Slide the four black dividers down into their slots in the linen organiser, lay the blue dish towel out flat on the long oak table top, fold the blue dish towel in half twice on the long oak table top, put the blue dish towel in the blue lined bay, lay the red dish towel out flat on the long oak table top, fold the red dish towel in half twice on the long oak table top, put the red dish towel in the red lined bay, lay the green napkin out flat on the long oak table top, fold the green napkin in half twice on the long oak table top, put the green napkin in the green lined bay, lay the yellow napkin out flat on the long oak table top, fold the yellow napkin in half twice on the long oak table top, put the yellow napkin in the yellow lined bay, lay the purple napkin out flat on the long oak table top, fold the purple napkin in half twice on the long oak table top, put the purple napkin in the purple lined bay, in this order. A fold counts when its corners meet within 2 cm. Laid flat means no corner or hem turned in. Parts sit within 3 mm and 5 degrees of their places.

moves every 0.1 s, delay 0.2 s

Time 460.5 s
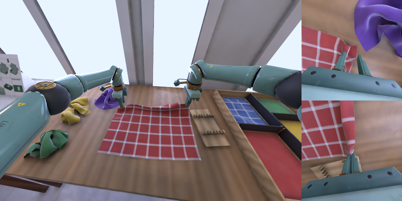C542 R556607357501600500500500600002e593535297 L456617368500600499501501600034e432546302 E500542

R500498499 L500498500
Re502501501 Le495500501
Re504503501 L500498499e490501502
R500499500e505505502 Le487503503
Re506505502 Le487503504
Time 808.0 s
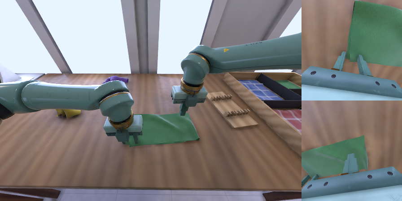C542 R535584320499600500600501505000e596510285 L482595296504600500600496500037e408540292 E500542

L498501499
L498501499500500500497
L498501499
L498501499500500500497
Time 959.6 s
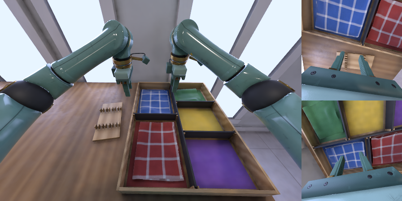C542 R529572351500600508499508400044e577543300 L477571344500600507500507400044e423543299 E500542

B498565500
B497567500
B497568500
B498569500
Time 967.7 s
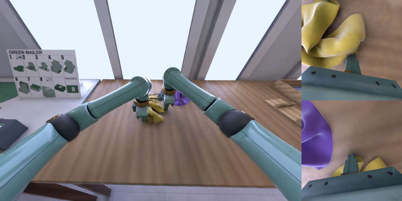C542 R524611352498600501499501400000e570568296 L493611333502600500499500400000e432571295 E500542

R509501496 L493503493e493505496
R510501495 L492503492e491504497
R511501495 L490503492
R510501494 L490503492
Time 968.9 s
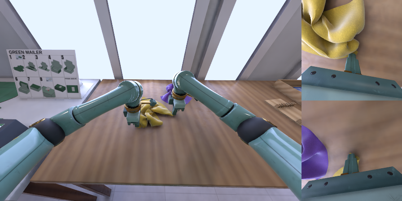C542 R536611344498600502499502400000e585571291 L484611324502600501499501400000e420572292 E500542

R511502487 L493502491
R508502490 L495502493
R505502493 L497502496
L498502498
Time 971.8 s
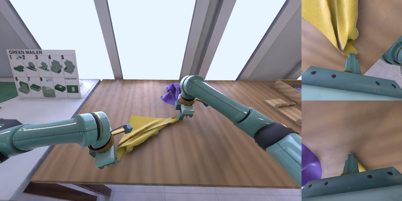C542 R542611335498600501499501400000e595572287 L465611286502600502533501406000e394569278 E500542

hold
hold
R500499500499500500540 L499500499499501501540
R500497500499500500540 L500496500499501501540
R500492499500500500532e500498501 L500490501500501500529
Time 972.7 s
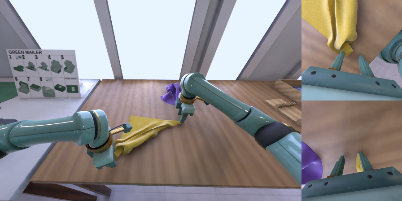C542 R542608335498600501499501400044e596570287 L465607286501600501532500405044e394566280 E500542

R501488498 L507481537500510499500e512494511
R500488497500500501500 L508481543500512499500e515496512
R500489497 L508483543501511499500e516496513
R500492497 L509490541501510499500e518500512
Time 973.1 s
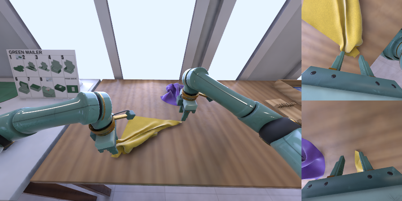C542 R543603334498600501499501400044e597566288 L468599297502600500521500402044e397561284 E500542

R500495497 L509498540501509500500e520505510
R499498497 L509504539501508500500e523509509
L510507538501507500500e525512508
R499501498 L509509537501507500500
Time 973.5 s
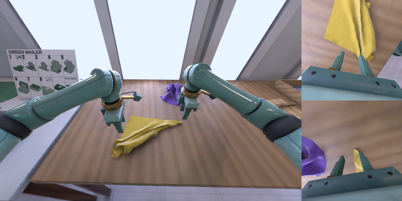C542 R542599333497600501499501400044e598564289 L471595315503600500505499400044e405561289 E500542

L508509535501506500500
R500500498 L506507526502504500500
L504505516502503500500
L502503508
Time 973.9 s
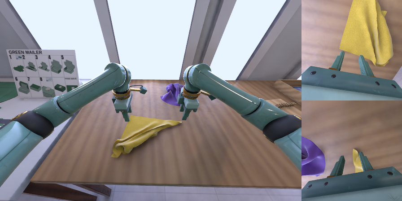C542 R542600332497600501499501400044e598564288 L475598331503600499495499400044e416565293 E500542

hold
hold
hold
R498501497500501500500 L501502499500500500500
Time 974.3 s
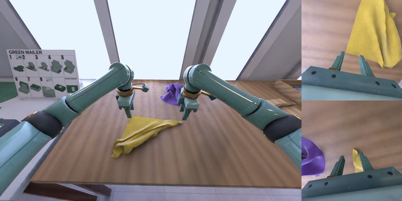C542 R542600332497600501499501400044e598564288 L477600336503600500492500400044e420566294 E500542

R497503496500503500500 L502504499499501500500
R494507494499506500500 L502508499499503501500
R492510492499508499500 L503511498500505502500
R491512492499509499500 L504513499500505502500
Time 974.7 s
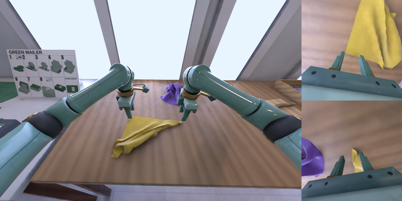C542 R541601331497600501497501400044e598564288 L477601336503600499492500400044e420567294 E500542

R492512493499509499500 L504513499499504501500e509512498
R494510495499506499500 L502511500500503501500
R497509497 L501508499
R499508499 L501505500
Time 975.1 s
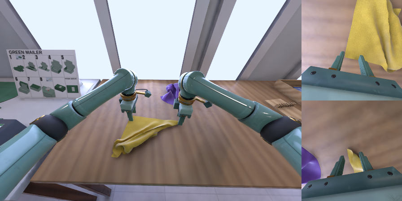C542 R538606328498600499484499401044e597566289 L478606336500600498485498401044e423571293 E500542

R500508499 L501506499
R500507500 L500506500
R500506500500500499500 L500505500
R500504499 L500504499
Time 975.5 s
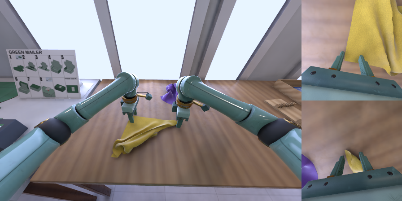C542 R537610328499600499482499402044e596568288 L479610335500600499483499401044e424573292 E500542

R500503499 L500503499
hold
hold
hold
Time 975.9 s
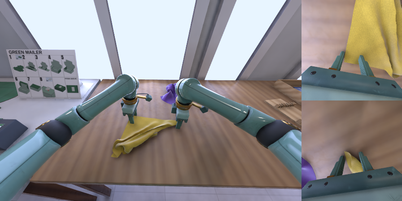C542 R537612328500600499482499402044e596569288 L479611336500600499483499401044e425574292 E500542

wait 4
R501500500500500500497 L500502499500500500497
hold
R500500500500500500497 L500502500500500500497
hold
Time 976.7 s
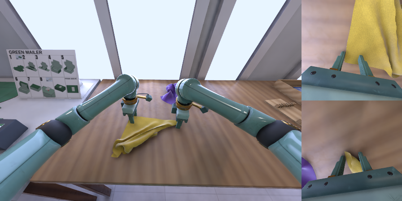C542 R537612328500600499482499402041e596569288 L479611336500600499483499401041e425574292 E500542

R500500500499500500497 L500502500500500500497
hold
R500500500500500500497 L500502500501500500497
hold
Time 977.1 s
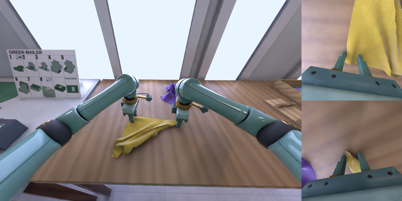C542 R537612328500600499482499402035e596569288 L479611336500600498483498401036e425574292 E500542

R500500500500500500497 L499502499500500500497
hold
R500500499500500500497 L500502500500500500497
hold
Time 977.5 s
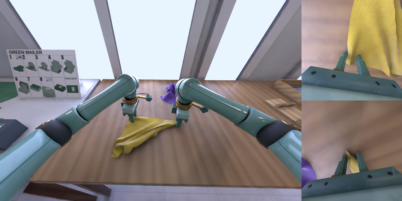C542 R537612328500600499482499402029e596569288 L479611336500600498483498401030e425574292 E500542

R500500500500500500497 L500502500501500500497
hold
R500500500500500500497 L500502500500500500497
hold
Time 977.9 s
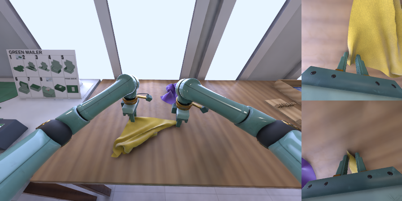C542 R537612328500600499482499402023e596569288 L479611336499600499483499401024e425574292 E500542

R500500500500500500497 L500502500500500500497
hold
R500500500500500500497 L499502499500500500497
hold
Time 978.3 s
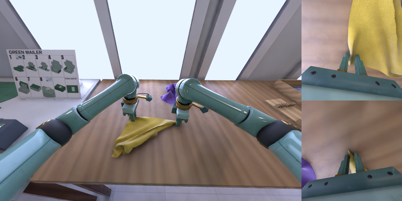C542 R537612328500600499482499402017e596569288 L479611336499600498483498401019e425574292 E500542

L500502500501500500497
hold
L500503500500500500497
hold
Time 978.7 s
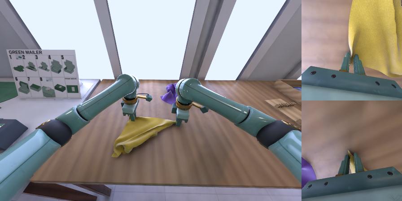C542 R537612328500600499482499402015e596569288 L479611336499600499483499401013e425574292 E500542

L500503500500500500497
hold
L499503499500500500497
hold
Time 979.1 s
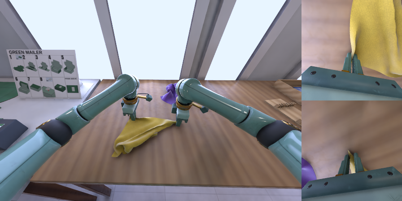C542 R537612328500600499482499402015e596569288 L479611336499600499483499401006e425574292 E500542

hold
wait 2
L500503499500500500508
R499501500
Re498504499
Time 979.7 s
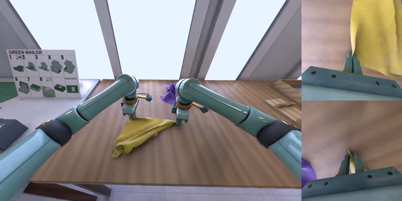C542 R537612328499600499482499402015e596569288 L479611336499600499483499401002e425574292 E500542

hold
hold
hold
hold
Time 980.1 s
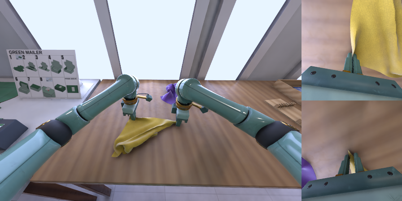C542 R537612328500600499482499402015e595570288 L479611336499600499483499401002e425574292 E500542

R499501500500500500492 L500503499499500500490
R499501500500500500492
R499501500500500500492
R500501500500500500494
R500501500500500500494
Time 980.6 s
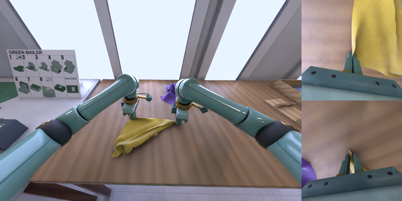C542 R537612328500600499482499402012e595570288 L479611336499600499483499401002e425574292 E500542

R500501500499500501494
hold
R500501500500500500500
hold
hold
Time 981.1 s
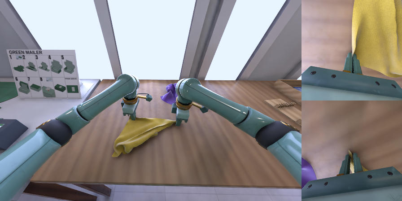C542 R537612328499600499482499402012e595570288 L479611336499600499483499401002e425574292 E500542

hold
hold
R500500500
hold
R500499500
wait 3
R499497500 L499500499
R499494499500499500500 L499497498500499500500
R499490499 L500491497
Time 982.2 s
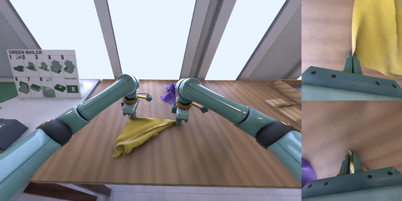C542 R537611328499600499482499402012e595570288 L479611336499600499483498401002e425574292 E500542

R500487498499498500500 L500485496499499500500
R501485497 L500483496499499500500
R500484498499498500500 L501483496499499500500
R500485498499498500500 L501483496499499500500
